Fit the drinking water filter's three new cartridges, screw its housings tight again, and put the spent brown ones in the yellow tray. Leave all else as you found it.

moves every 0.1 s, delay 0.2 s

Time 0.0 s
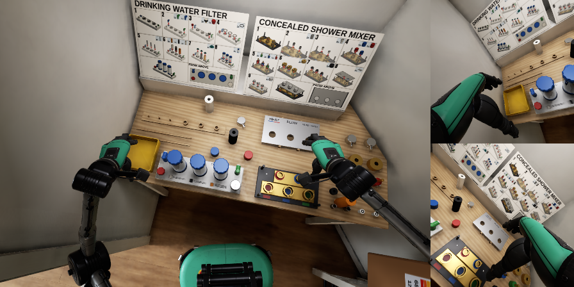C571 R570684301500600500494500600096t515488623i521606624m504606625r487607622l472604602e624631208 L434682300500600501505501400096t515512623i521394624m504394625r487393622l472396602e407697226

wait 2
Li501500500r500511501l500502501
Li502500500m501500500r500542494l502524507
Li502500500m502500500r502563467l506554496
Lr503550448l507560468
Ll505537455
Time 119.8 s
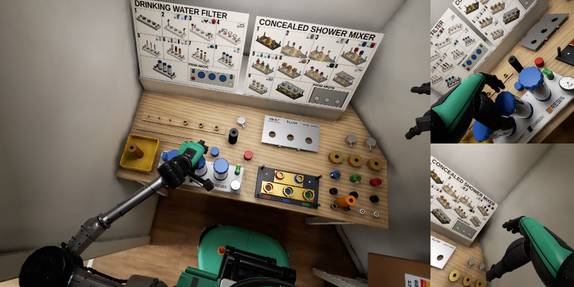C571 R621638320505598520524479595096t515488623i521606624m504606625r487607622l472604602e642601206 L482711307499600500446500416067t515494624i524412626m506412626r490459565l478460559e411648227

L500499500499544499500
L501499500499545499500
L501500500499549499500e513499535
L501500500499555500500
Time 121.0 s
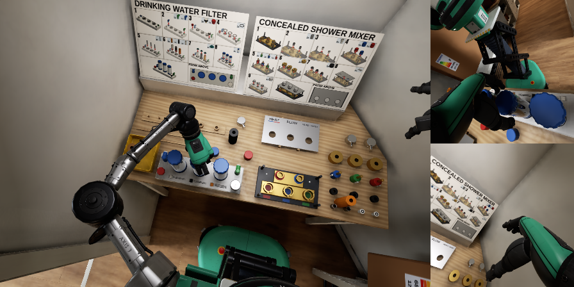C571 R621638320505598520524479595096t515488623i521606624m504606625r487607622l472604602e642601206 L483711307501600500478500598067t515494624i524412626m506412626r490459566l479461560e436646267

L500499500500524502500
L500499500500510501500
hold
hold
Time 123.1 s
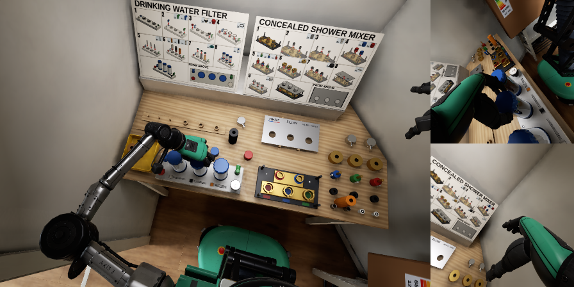C571 R621638320505598520524479595096t515488623i521606624m504606625r487607622l472604602e642601206 L482711308500600499400500495047t515484624i524422625m505423625r490459558l479460553e414648238

L501500500501457499500t504461488i498521496m501519495l500499499
L501500500500458500500t504462489i497520496m500518495r499499499
L501500500500459500500r499499499e498503492
L501501500500458500500t504463489i497519496
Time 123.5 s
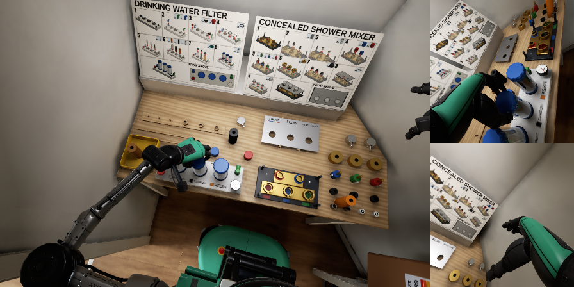C571 R621638320505598520524479595096t515488623i521606624m504606625r487607622l472604602e642601206 L481711307501600500426500433047t515485624i525422625m506423625r490458556l478459551e411648228

L501500500500456500500m500517495
L501500500500454501500m501518495
L501500501500449501500t505462489e511498537
L501501501500444501500e521496552
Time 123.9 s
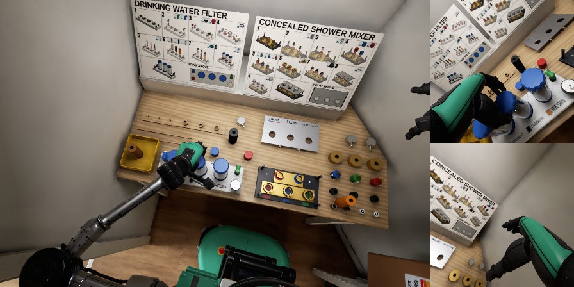C571 R621638320505598520524479595096t515488623i521606624m504606625r487607622l472604602e642602206 L481711307501600500481500402047t514485624i524422625m505423625r490457556l478459551e412649231

L501501501500441501500
L500500501499440502500e537496559
L500500501499439502500
L500500501499440502500t506463489
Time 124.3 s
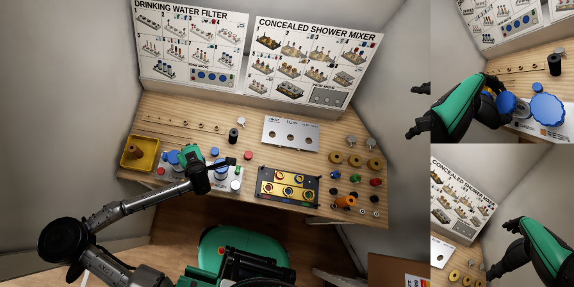C571 R620638319505598520524479595096t515488623i521606624m504606625r487607622l472604602e642601206 L481711306502600501559500419047t514485624i524422625m506423625r490457556l478459551e422647252

L501500501499449501500
L501500500499462501500e522502520
L500500500499478501500
L500500501499491501500t507462489
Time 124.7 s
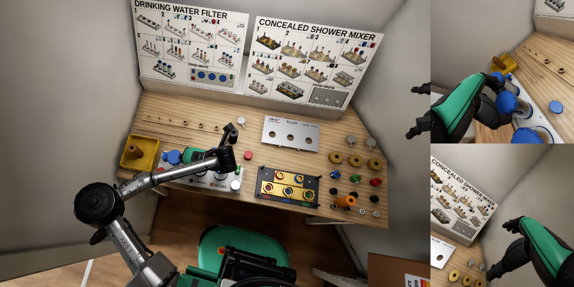C571 R621638320505598520524479595096t515488623i521606624m504606625r487607622l472604602e642601206 L482711306500600501599500486047t513485624i524422625m506422625r490457556l478459551e434649265

hold
L500500500499500500500
L500500500500500500500
L500500501
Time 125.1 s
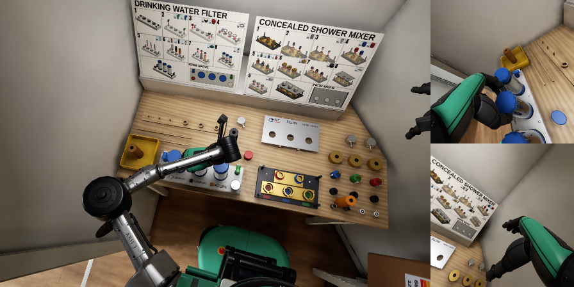C571 R621638320505598520524479595096t515488623i521606624m504606625r487607622l472604602e642601206 L482711306499600501600501500047t515485625i524422625m506423625r490457556l478459551e435649266

hold
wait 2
L500500501499501500500t503480497i498510499m500509498
L500501501499502500500t500499500i500500501m500501500
L500501501499505500500t500501500i500499500m500499500
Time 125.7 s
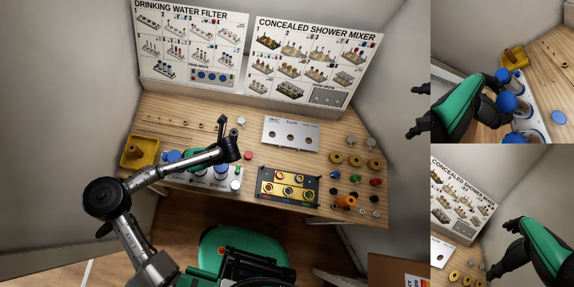C571 R621638320505598520524479595096t515488623i521606624m504606625r487607622l472604602e642601206 L482711306499600501600501500048t515485625i524422625m506423625r490457556l478459551e435649266

L500501501500510500500t500501500i500499500m500498500
L500500501500519500500t500501500i500498500m500498500
L500500501500530500500t500502500i500498500m500498500
L500500500500543500500t500508499i500492499m501492499r500500503l500500502
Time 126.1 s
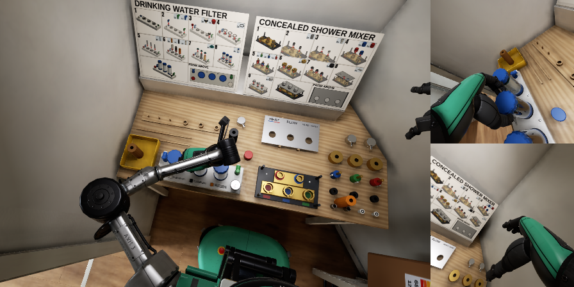C571 R621638320505598520524479595096t515488623i521606624m504606625r487607622l472604602e642601206 L482711306500600501599500484053t516488625i524420626m506420626r490457556l478459551e433648265

L499500499500554500500i500492500m501491500r500501503l500501503
L499499499500559500500t500505500i499495500m500494500r500502507l501502506
L500499500500560500500t500501500i499500500m500499500r500501504
L500499500501559500500m500501500l500500503
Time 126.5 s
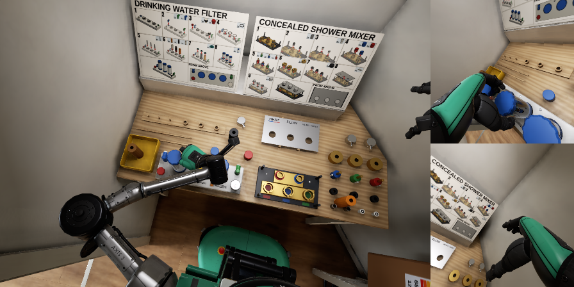C571 R621638320505598520524479595096t515488623i521606624m504606625r487607622l472604602e642601206 L481711307500600500562500422068t515495624i524412626m506411625r490459560l478460554e421648251

L500499500501557500500t500499500r500500502l500500502
L500499500501552499500
L500500500500547499500r500500502
L499500500500543499500r500500502l501500501e496502483
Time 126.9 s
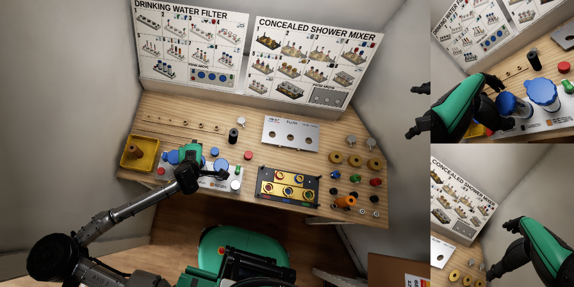C571 R621638320505598520524479595096t515488623i521606624m504606625r487607622l472604602e642601206 L482711307499600500483500401067t515494624i523413625m506412625r490459564l478461558e412648231

L499499501500541498500
L500498501500541498500
L500498501500542499500
L500499501500544499500
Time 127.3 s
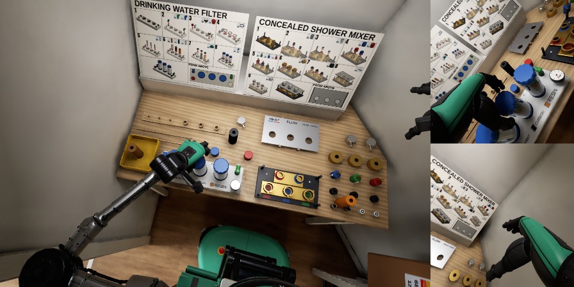C571 R621638320505598520524479595096t515488623i521606624m504606625r487607622l472604602e642602206 L482711307500600500428500430067t515494624i523413625m506412625r490459565l479461559e411649228

L500500500499545499500
L501500500499549499500e513497535
L501499500499555500500
L501499500500559500500e526493549
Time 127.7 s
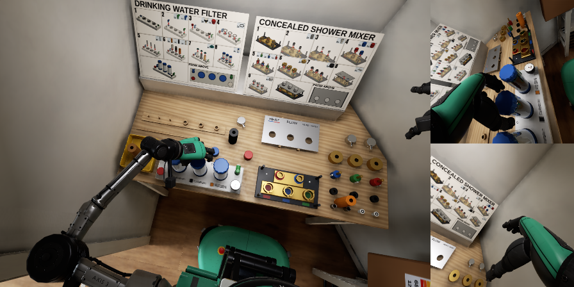C571 R621638320505598520524479595096t515488623i521606624m504606625r487607622l472604602e642602206 L482711307500600500400500491067t515494624i523413625m506412625r490459565l479461559e414649238

L501501499499561500500
L501498500499561500500
L501499499499560501500
L500499499499560501500e535496535
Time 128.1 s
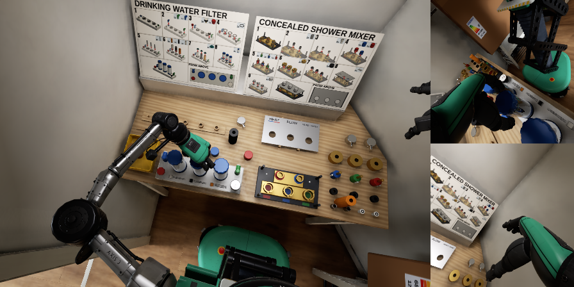C571 R621639320505598520524479595096t515488623i521606624m504606625r487607622l472604602e642601206 L482711307501600500430500571067t515494624i523413625m506412625r490459565l479461559e426647257

L500499499499560501500
L500499500500552502500
L500500500500539502500
L499500500499524501500
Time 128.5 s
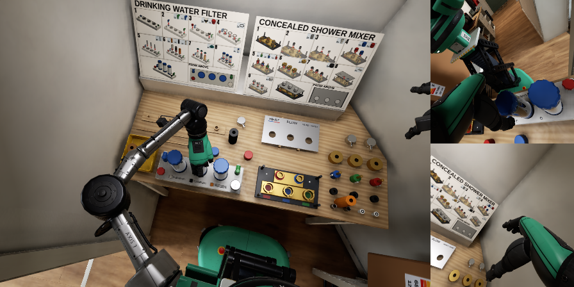C571 R621638320505598520524479595096t515488623i521606624m504606625r487607622l472604602e642602206 L483711307501600500507500600067t515494624i523413625m506412625r490459565l479461559e438646268

L499499500499510501500
L500499500500502501500
hold
Lt500498500
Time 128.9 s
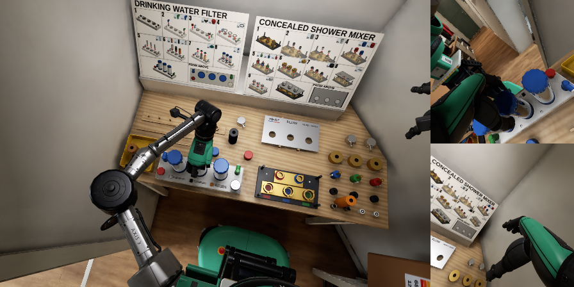C571 R621638320505598520524479595096t515488623i521606624m504606625r487607622l472604602e642602206 L482711307500600499528501596067t515494624i523413625m506412625r490459565l479461559e440646270

Lt500493500i500506500m500506500
L500499500500499500500t500488500i500512500m500512500
L499499500500496500500t500488500i500512500m500512500
L499500500500493500500t500498500i500503500m500504500e499497499
